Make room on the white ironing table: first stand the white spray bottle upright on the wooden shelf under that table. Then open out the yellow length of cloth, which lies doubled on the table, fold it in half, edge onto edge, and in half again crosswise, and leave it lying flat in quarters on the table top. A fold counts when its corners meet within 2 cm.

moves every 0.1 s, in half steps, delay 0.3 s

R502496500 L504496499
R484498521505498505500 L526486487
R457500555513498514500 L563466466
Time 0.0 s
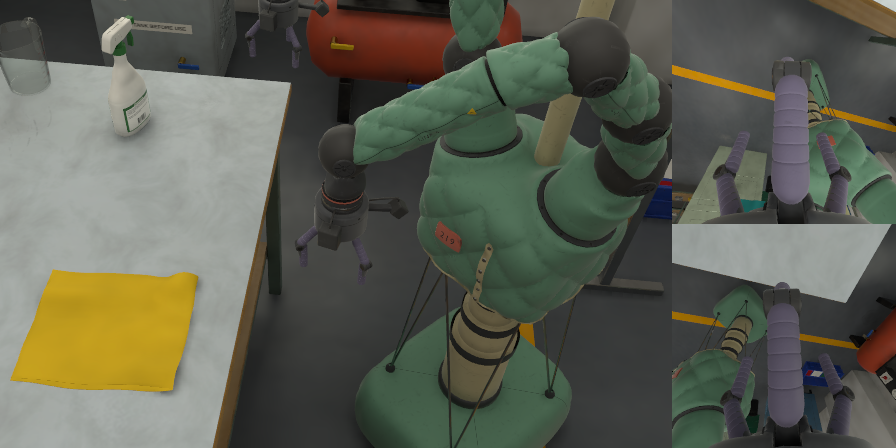C547 R478748603500600500436500577102e545633584 L509744453500600500436500577102e586641453

R431500588520496523500 L596450446
R418500607525496528500 L616438434
R413496614530494529500 L623434430
R412494618530492531500 L625434428
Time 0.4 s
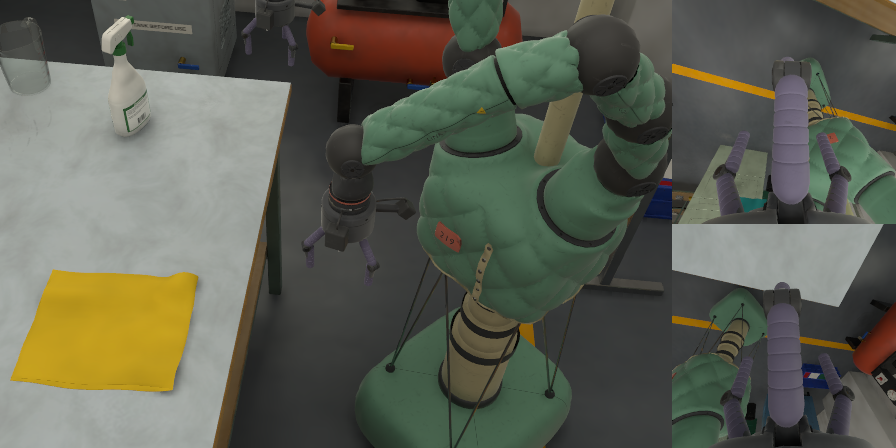C547 R471749611493600506436491576102e542634585 L518740448500600500436500577102e593638452

R410490618532490531500 L625434428
R410486618532490531500 L627434428
R410482618532488531500 L627434430
R412478618532486531500 L627434428
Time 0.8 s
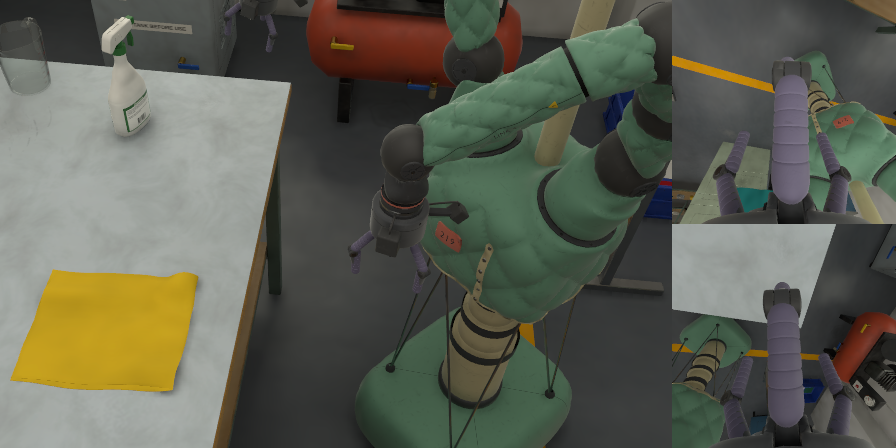C547 R457748629478595521435470570102e537638588 L537730437499600500436499577102e613631450

R412474618532484533500 L627434428
R410470616534482532500 L627434428
R411466614535480534500 L627434430
R412464608534478532500 L627432428
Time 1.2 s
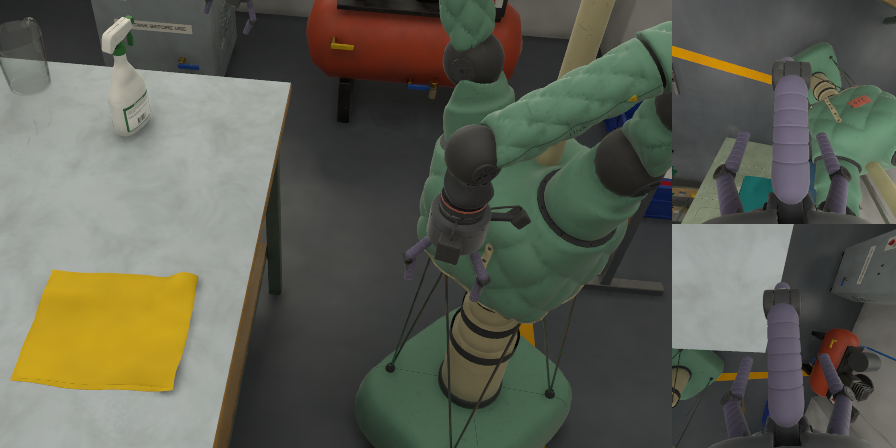C547 R443746647461586533437449559102e531643593 L556720426499600500436499577102e632628452

R415462599534476532500 L627434430
R415460591534474532500 L627434428
R417460580534472532500 L603446442
R422460571532470531500 L568464463
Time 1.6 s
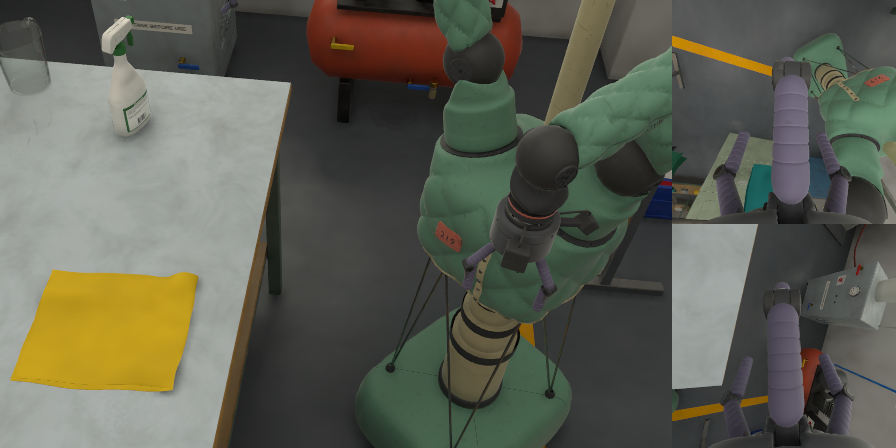C547 R430742661446573541441432544102e526649598 L573712416499600500436499577102e647627457

R423460559532468529500
R427462546529464527500 L513492494
R431466533529462527500
R437468520527462526500
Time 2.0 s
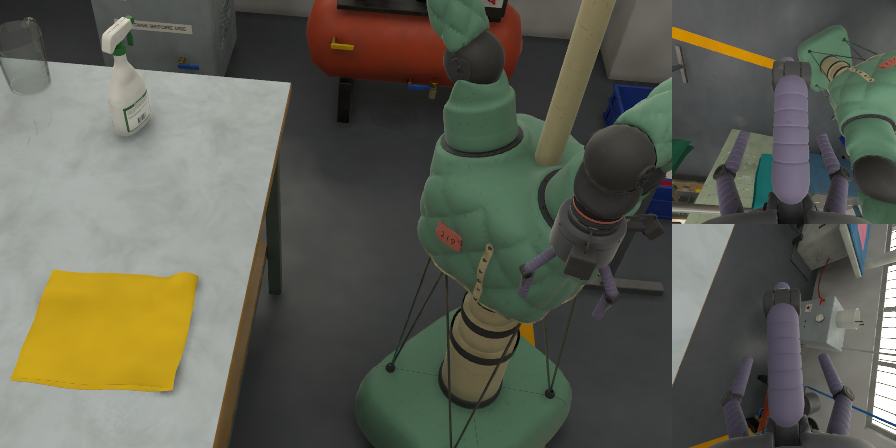C547 R417737672429556542448418522102e521656604 L585705409500600500436499577102e653626462

R440472507525460524500
R444476494525460524500
R448482481524458522500
R452486472522458520500
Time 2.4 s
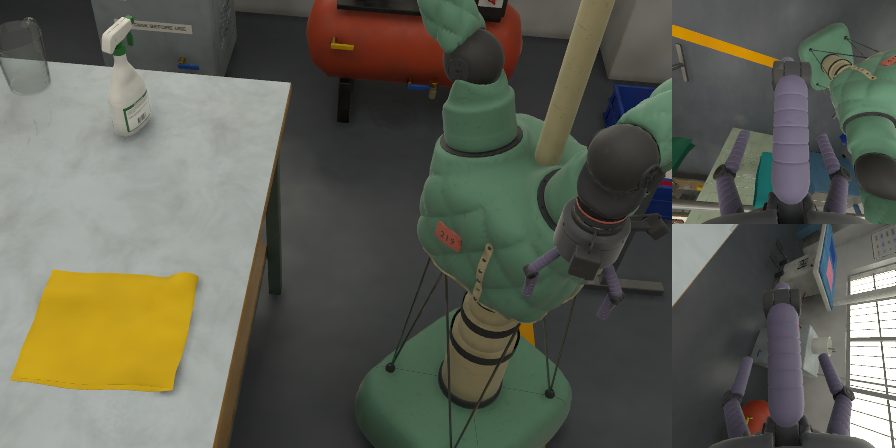C547 R406732676415540533457410500102e517663609 L586705409500600500436500577102e653626462

R459490463522456518500
R463494454519454517500
R469500445517454517500
R474504438517452515500
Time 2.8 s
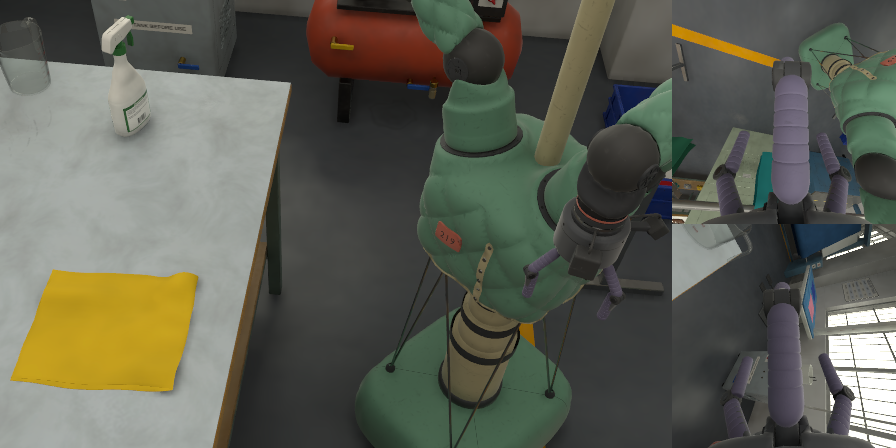C547 R397730672405526515471407478102e514671613 L586705409500600500436500577102e653626462

R481510430515452514500
R486514425515452514500
R493520420512452512500
R499524417512450510500
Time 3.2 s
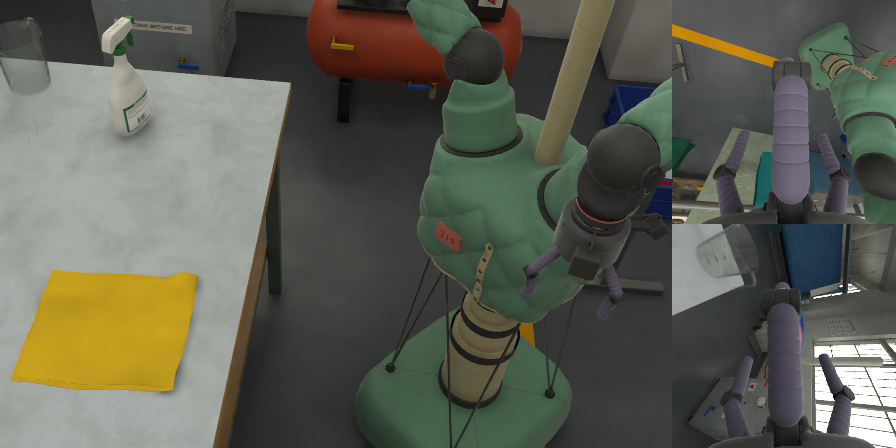C547 R392731663402518492486408464102e512679616 L586705409500600500436500577102e653626462

R506526413512450508500
R512530412512448508500
R520532411509448506500
R526538410509448506500
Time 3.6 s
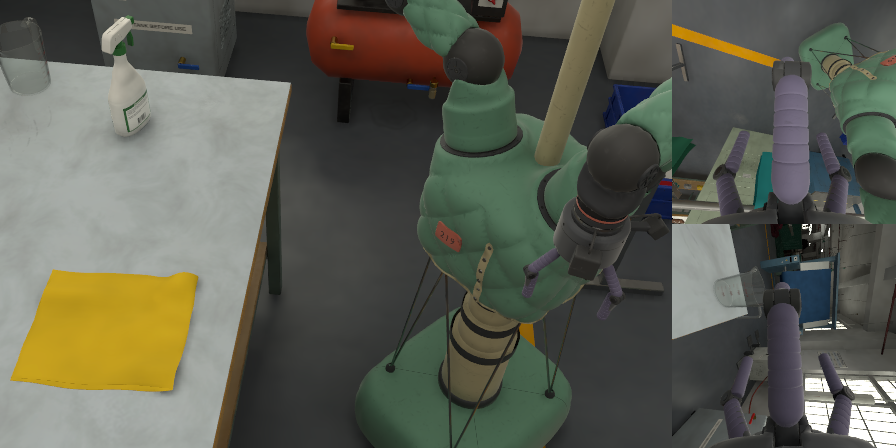C547 R392736650406515468501410456102e509688618 L586705409500600500436500577102e653626462

R534540410509448504500
R541544411509448502500
R547544414506448501500
R554546417506448499500
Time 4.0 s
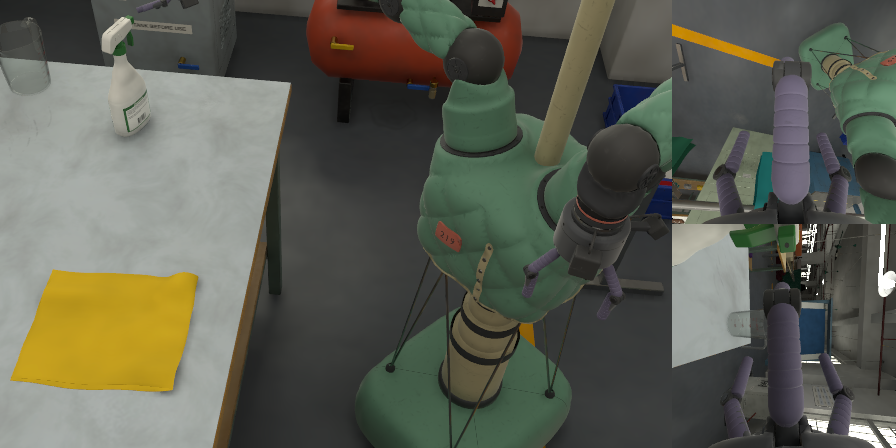C547 R395741638416514447514413453102e507696618 L586705409500600500436500577102e653626462

R547538434504458499500
R533524459
hold
hold
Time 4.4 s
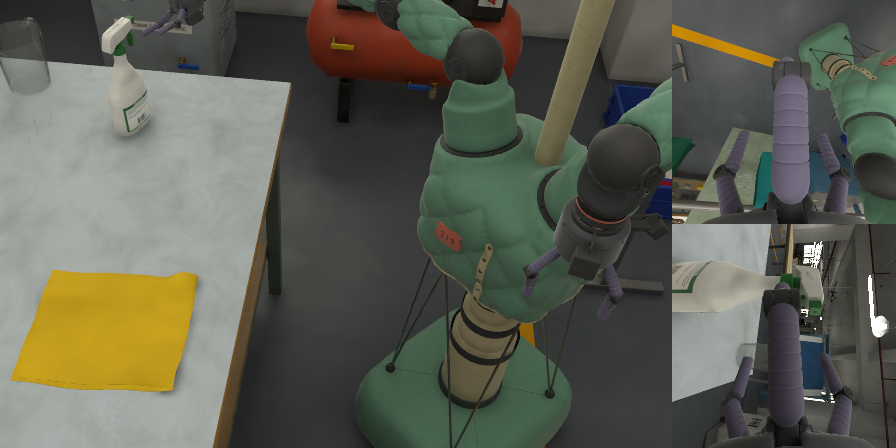C547 R402749624435517426528414456102e504704618 L586705409500600500436500577102e653626462

R506496497
hold
hold
hold
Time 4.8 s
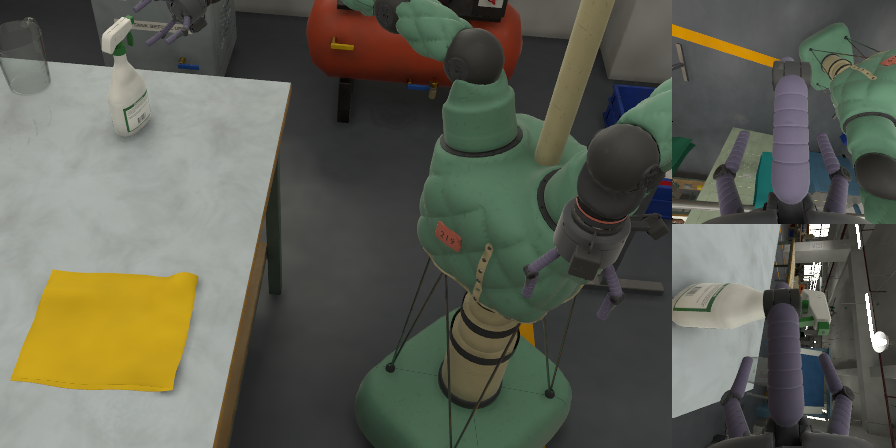C547 R403750622437517424529414457102e504706618 L586705409500600500436500577102e653626462

L504496499
R504492499 L506496499
R506492499
L506496497
hold
R504494499
L504498499
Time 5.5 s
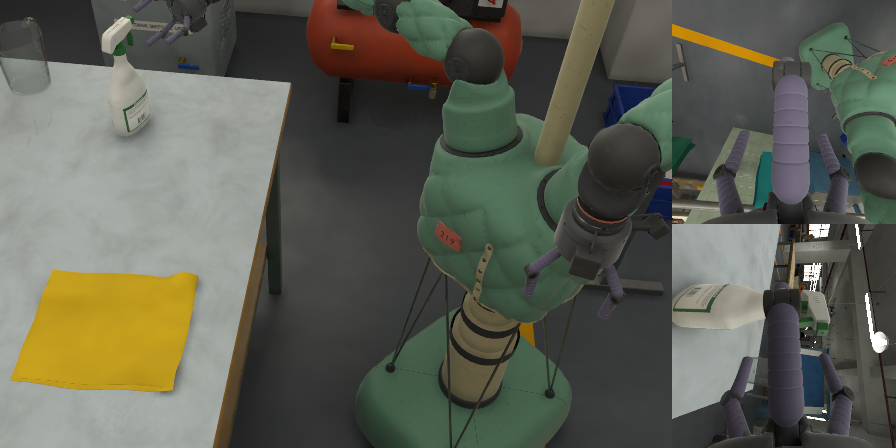C547 R404750622437517424529414457102e504705618 L586705409500600500436500577102e653626462

hold
R502496498
R483502475
R455512441
R434518417
R428518409
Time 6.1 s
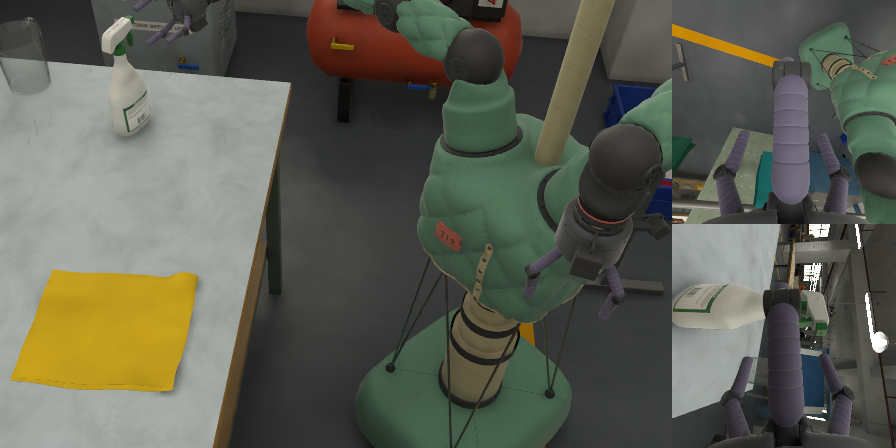C547 R403750622437517424529414457102e504705618 L586705409500600500436500577102e653626462

R434514419502500500500
R444512429
R460506448
R478502468
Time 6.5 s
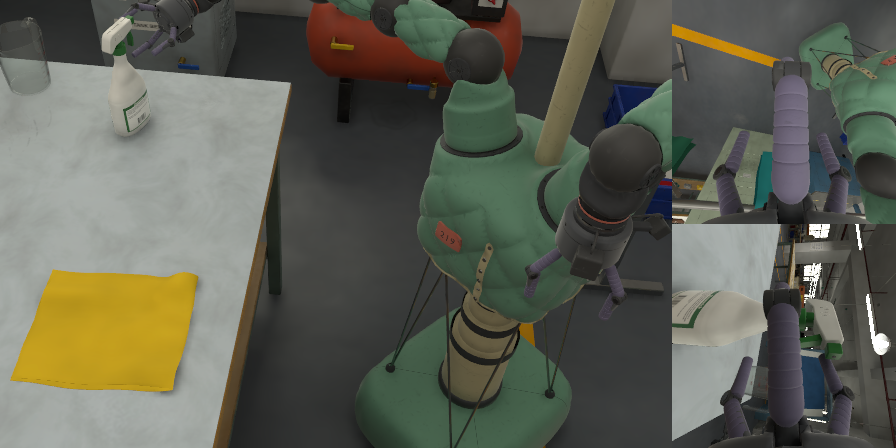C547 R393753609438517424529414457102e498709611 L586705409500600500436500577102e653626462

hold
R499496494500500500460
R504494499500500500460
R504496499500500500460
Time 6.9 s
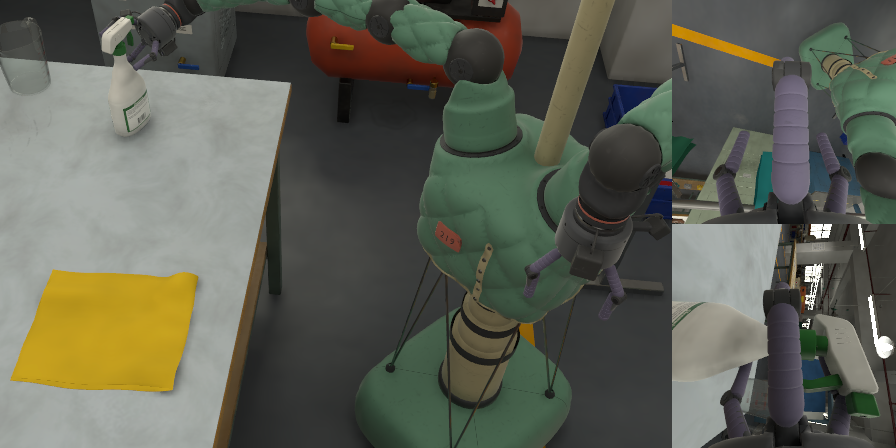C547 R387755603438518424529415457102e496712608 L586705409500600500436500577102e653626462

hold
hold
R504496499500500500460
R504494499500500500460
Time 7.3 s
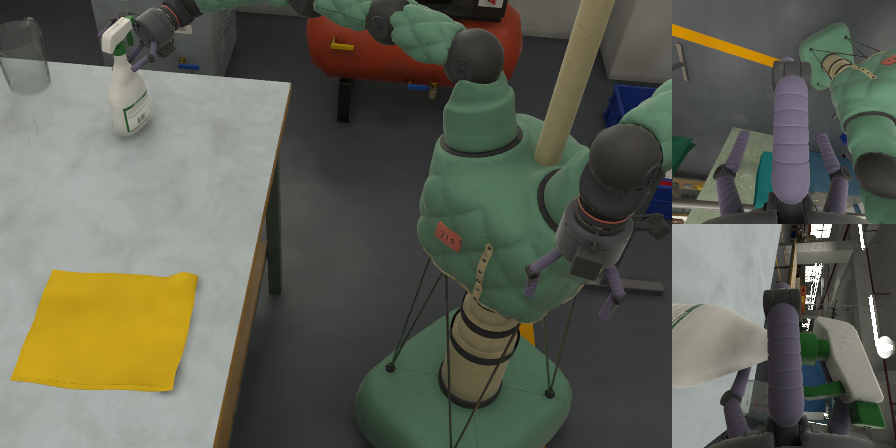C547 R387755602438518424529415457096e496712607 L586705409500600500436500577102e653626462

R504494497498500502460
R504494497498500502460
R504494499500500500460
R504496499500500500490
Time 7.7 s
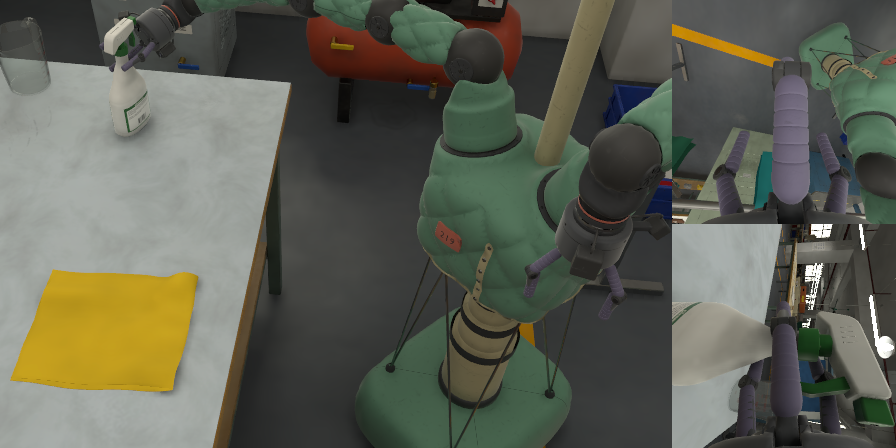C547 R387755603438518424529415457055e496712607 L586705409500600500436500577102e653626462

R504496499500500498490
R504496499500500498490
R504496499500500498490
hold
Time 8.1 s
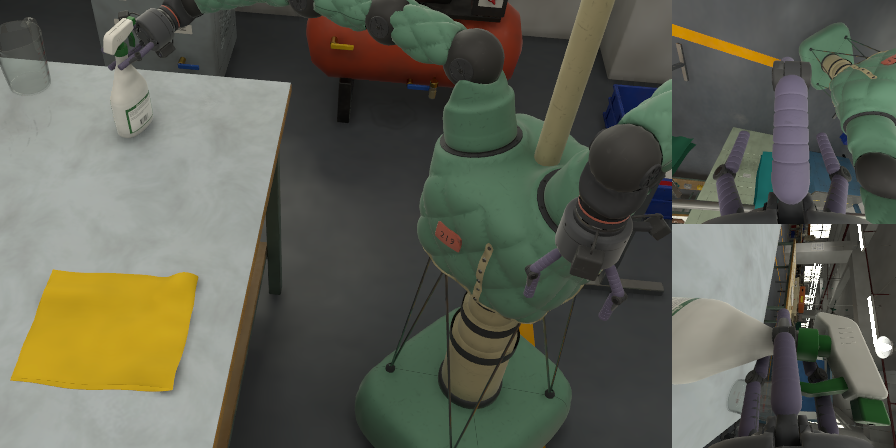C547 R387755602438517424529415457044e496712607 L586705409500600500436500577102e653626462

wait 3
R510462490
R520434476
R540428444
R561438413500502502500e521338482
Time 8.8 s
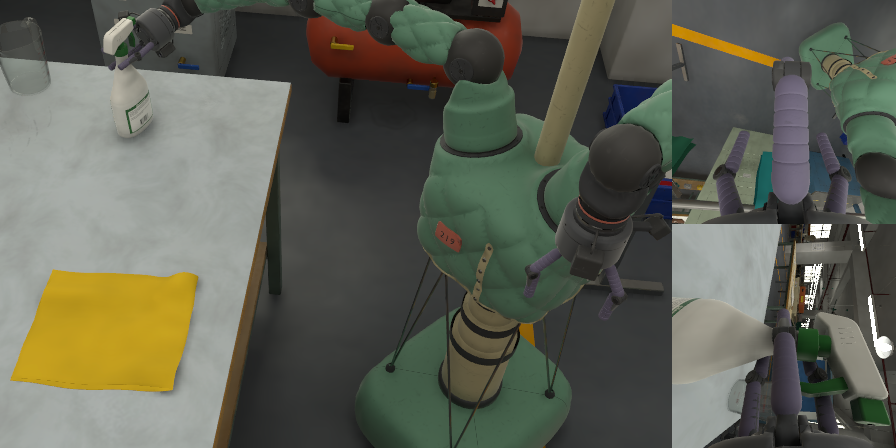C547 R388754602438518424529415457044e496711607 L586705409500600500436500577102e653626462

R583466387e527352471
R591484375e530370466
R594488371e534386461
R594490371e530402462
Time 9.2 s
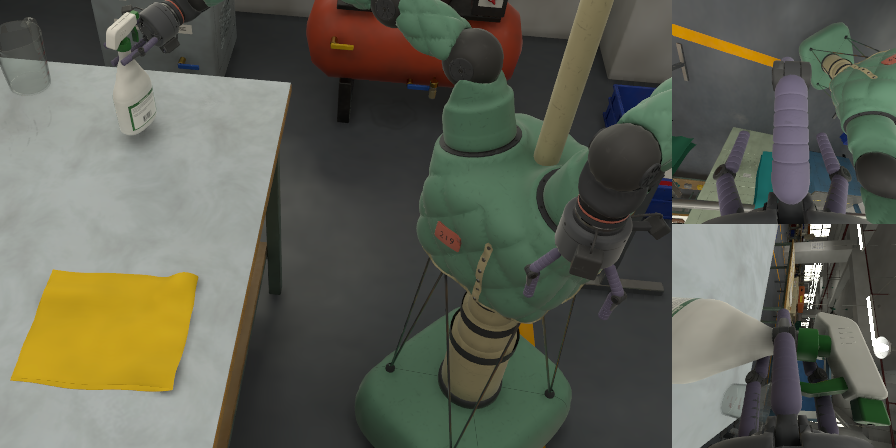C547 R396746589436517425529415456044e499688605 L586705409500600500436500577102e654626462

R592490371500500498500e531418458
R592492371e529428458
R592492371e525438459
R592494371500500500500
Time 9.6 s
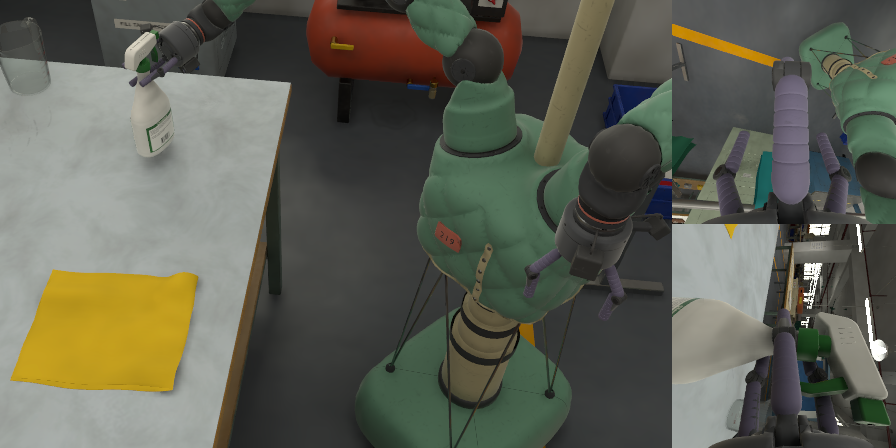C547 R410746570436517425528415456044e504671599 L586705409500600500436500577102e654626462

R592492371
R593492373
R593492373500500498500
R593494373
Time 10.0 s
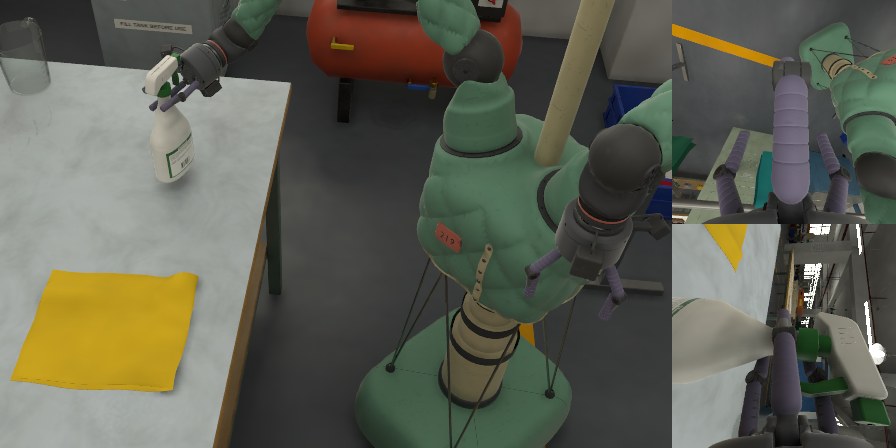C547 R423746550435517426528415455044e508661592 L586705409500600500436500577102e654626462

R592494371
R592494371498500498500
R591494373
R591494373500500500500
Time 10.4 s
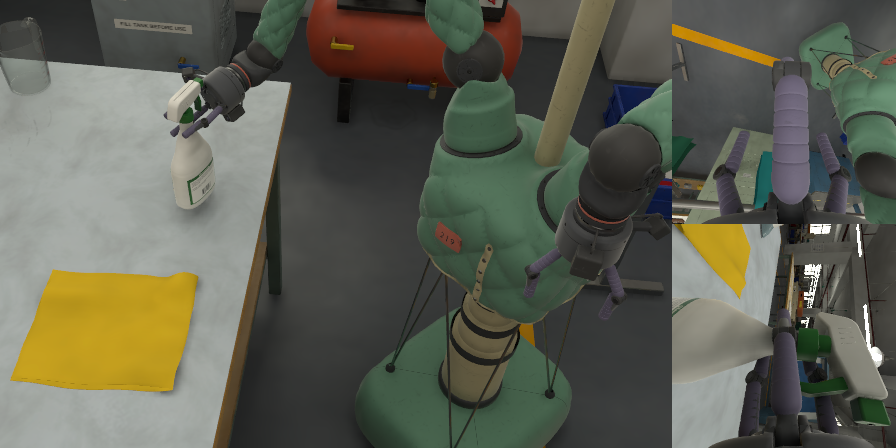C547 R435746532435518426528415455044e512656585 L586705409500600500436500577102e654626462

R593494373500500500500
R593494373
R593494373500500498500
R593492373
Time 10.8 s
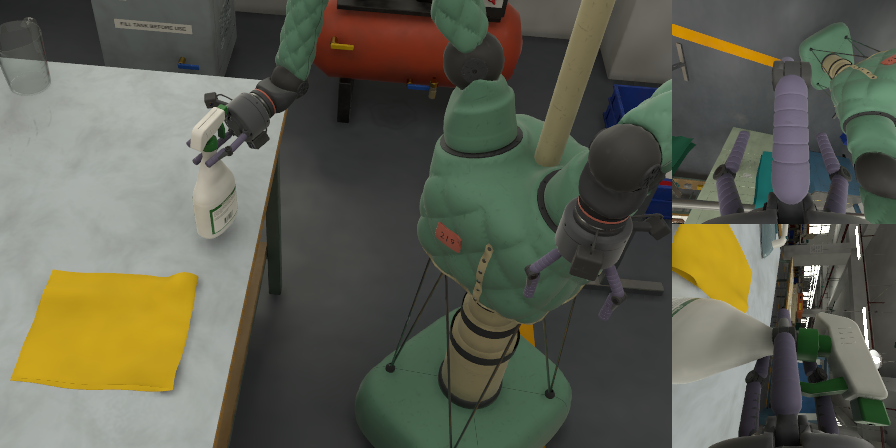C547 R449746512434517427527415455044e513653577 L586705409500600500436500577102e654626462

R593494373500502498500
R593494375
R591496377e495508393
R588500380e495512387
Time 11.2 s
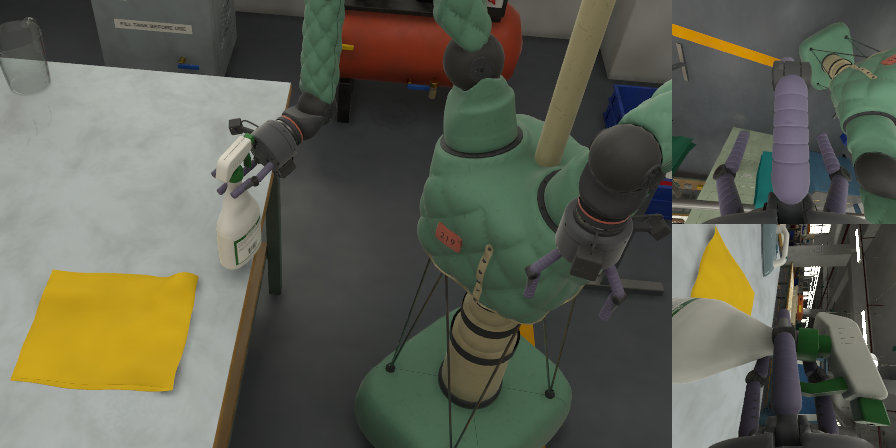C547 R462746493433517428527415455044e514653565 L586705409500600500436500577102e654626462

R580516392500500500500e497526387
R568532406e494540389
R556556427e485560399
R543580447
